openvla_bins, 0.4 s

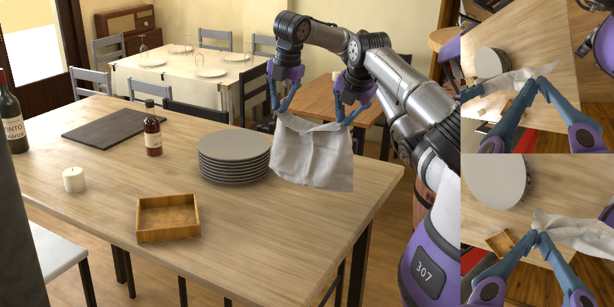R 131 -124 1227, -9 86 51, 82 35 -45, 1. L 276 -86 1132, -5 62 78, 82 47 -32, 1. Camera 711, -3 -90 -44

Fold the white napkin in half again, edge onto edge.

128 128 128 128 128 128 5 128 128 128 128 128 128 8
